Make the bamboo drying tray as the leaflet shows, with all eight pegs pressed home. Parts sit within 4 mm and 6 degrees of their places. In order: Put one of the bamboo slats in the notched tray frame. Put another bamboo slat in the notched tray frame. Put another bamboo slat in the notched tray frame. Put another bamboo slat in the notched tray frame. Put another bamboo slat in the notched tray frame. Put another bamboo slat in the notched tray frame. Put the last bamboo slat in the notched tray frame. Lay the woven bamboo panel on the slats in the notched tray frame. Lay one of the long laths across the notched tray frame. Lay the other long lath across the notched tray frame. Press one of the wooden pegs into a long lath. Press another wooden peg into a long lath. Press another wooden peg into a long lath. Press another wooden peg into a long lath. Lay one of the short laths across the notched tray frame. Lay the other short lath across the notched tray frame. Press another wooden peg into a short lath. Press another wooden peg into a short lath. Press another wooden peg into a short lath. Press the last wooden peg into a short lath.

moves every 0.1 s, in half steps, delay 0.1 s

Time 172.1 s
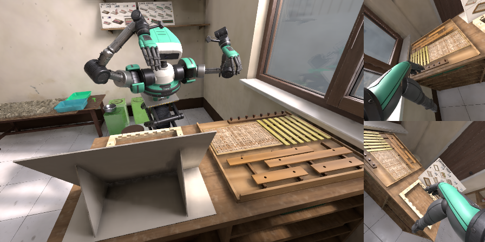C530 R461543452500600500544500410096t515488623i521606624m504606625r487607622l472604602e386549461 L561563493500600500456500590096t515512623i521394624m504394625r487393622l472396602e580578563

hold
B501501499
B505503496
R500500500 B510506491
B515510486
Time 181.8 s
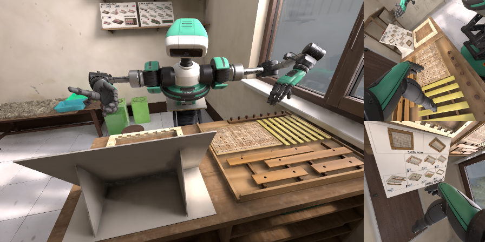C530 R420555362491478403581555480096t515488623i521606624m504606625r487607622l472604602e373568486 L606582425500600500594500535096t515512623i521394624m504394625r487393622l472396602e629566506

R355636546585540426500
R367616565577540423500
R386596577569540424500e499510548
R406576584560536427500e501512547
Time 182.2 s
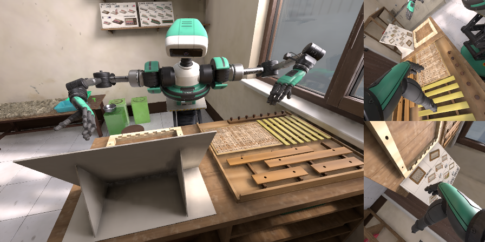C530 R390585373472547416596518478096t515488623i521606624m504606625r487607622l472604602e372569497 L606582425500600500594500535096t515512623i521394624m504394625r487393622l472396602e629566506

R424556586552532430500
R440538583545528433500
R451526579538524438500
R459514572531522443500
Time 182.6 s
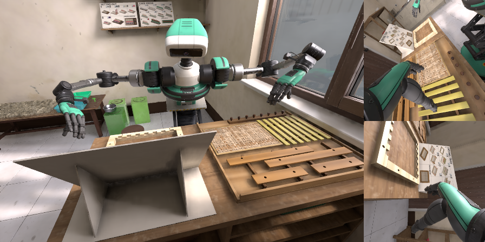C530 R376598392491583445589482457096t515488623i521606624m504606625r487607622l472604602e372571507 L606582425500600500594500535096t515512623i521394624m504394625r487393622l472396602e629566506

R465504565525518447500
R471498558520516453500
R477492550517512461500
R482492541513510467500
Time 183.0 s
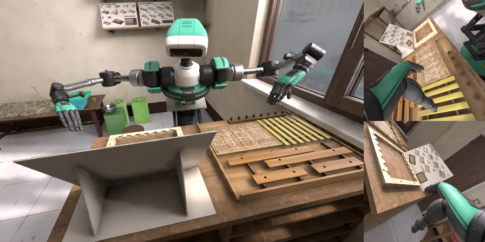C530 R370599407517590460571461442096t515488623i521606624m504606625r487607622l472604602e373571514 L606582425500600500594500535096t515512623i521394624m504394625r487393622l472396602e629566506

R485492534509508473500
R489492526505506481500
R492492518504502488500
R495496510502500493500
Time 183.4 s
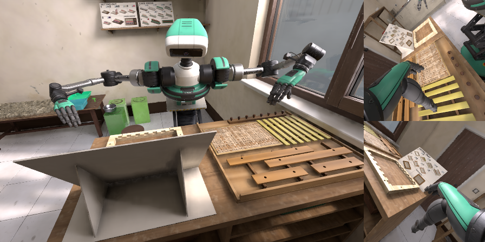C530 R368597413531588463560452436096t515488623i521606624m504606625r487607622l472604602e374572517 L606582425500600500594500535096t515512623i521394624m504394625r487393622l472396602e629566506

R499498503501500497500
hold
R500500500
hold
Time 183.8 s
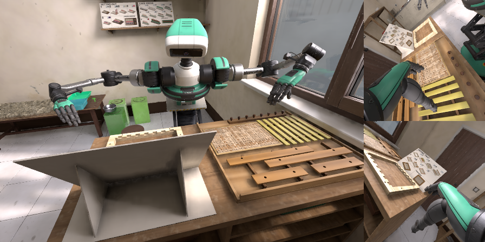C530 R367597414533587464559452436096t515488623i521606624m504606625r487607622l472604602e374572517 L606582425500600500594500535096t515512623i521394624m504394625r487393622l472396602e629566506

hold
Ri499500500m500490500r500497501
Ri497500500m500466493r500476499l501488505
Ri495500500m501445471r501442481l504457504
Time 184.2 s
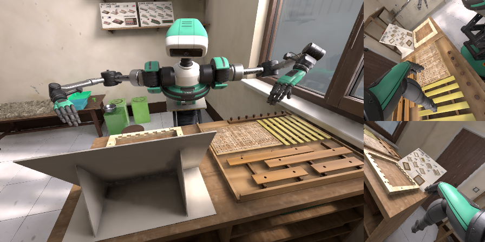C530 R367597414533588464559452436096t515488623i520606624m504599625r488604622l472604602e374572517 L606582425500600500594500535096t515512623i521394624m504394625r487393622l472396602e629566506

Ri495500500m502452457r502441455l507438480
Rm502474462r503463450l505451456
Rr501490469l503479458
Rm500498493r501499490l500499477
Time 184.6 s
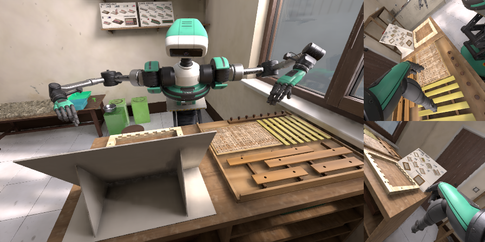C530 R367597414533588464559452436072t515488623i515605624m506544581r490540575l478538574e374572517 L606582425500600500594500535096t515512623i521394624m504394625r487393622l472396602e629566506

Rm500500495r500500498l501500495
Rr500501495l501501497
hold
Rr500500498 Li501500500r500505501
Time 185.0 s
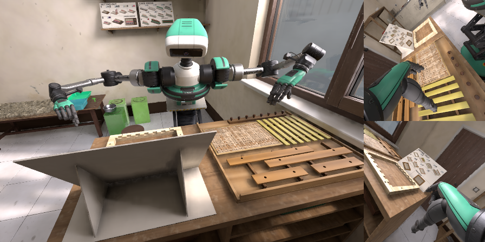C530 R367597414533588464559452436072t515488623i515605624m506544575r490540568l479539561e374572517 L606582425500600500594500535096t515512623i521394624m504394625r487393622l472396602e629566506

Rr500500499l500500499 Lm501500500r500528499l501515506
Li502500500m502500500r501560477l505546502
Lr502558452l507563477
Lr505532448l506546454
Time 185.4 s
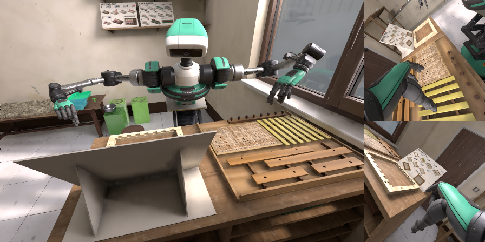C530 R367597414533588464559452436072t515488623i515605624m506544574r490540566l479539560e374572517 L606582425500600500594500535096t515512623i523395624m505394625r486443610l473430608e629566506

Lr503507469l503517460
Lr500500490l501501482
Lr500500498l500498495
Lr499500498l501499496
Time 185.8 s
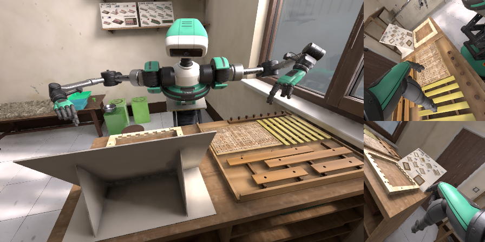C530 R367597414533588464559452436072t515488623i515605624m506544574r490540566l479539560e374572517 L606582425500600500594500535096t515512623i523394624m506394625r491460568l478462564e629566506

Ll501500498
Ll500500498
Ll500500499
hold
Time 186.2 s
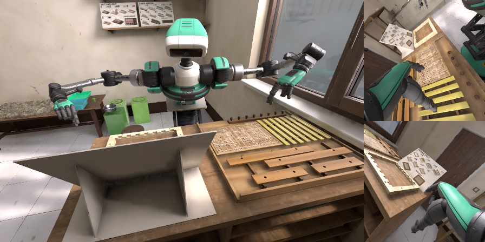C530 R367597414533588464559452436072t515488623i515605624m506544574r490540566l479539560e374572517 L606582425500600500594500535096t515512623i523394624m506394625r490460566l479461560e629566506

hold
hold
hold
hold
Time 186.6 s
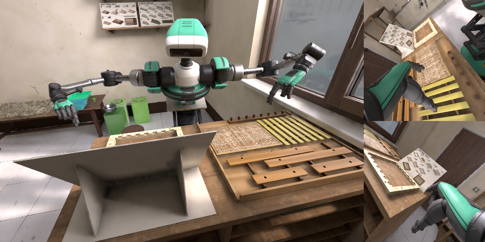C530 R367597414533588464559452436072t515488623i515605624m506544574r490540566l479539560e374572517 L606582425500600500594500535096t515512623i523394624m506394625r490460566l479461560e629566506

hold
hold
hold
hold
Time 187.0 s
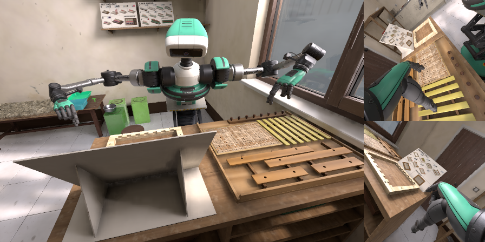C530 R367597414533588464559452436072t515488623i515605624m506544574r490540566l479539560e374572517 L606582425500600500594500535096t515512623i523394624m506394625r490460566l479461560e629566506

hold
hold
hold
hold
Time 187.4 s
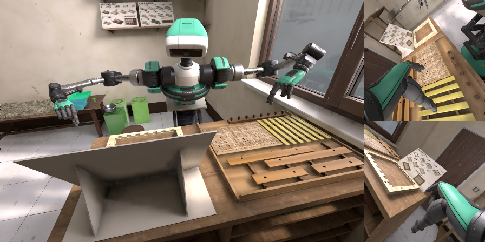C530 R367597414533588464559452436072t515488623i515605624m506544574r490540566l479539560e374572517 L606582425500600500594500535096t515512623i523394624m506394625r490460566l479461560e629566506

hold
hold
hold
hold
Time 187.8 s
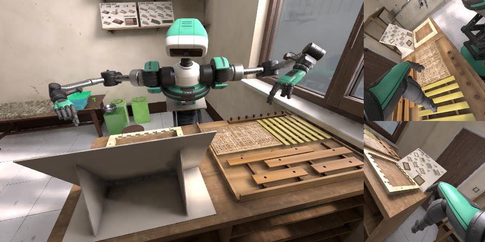C530 R367597414533588464559452436072t515488623i515605624m506544574r490540566l479539560e374572517 L606582425500600500594500535096t515512623i523394624m506394625r490460566l479461560e629566506

L502502499i501502501
L516512498500502500500t500494501i500509501m500506500
L535524497501506502500t500489501i500514501m500512500
L556540495501508502500t500488501i500512500m500512500
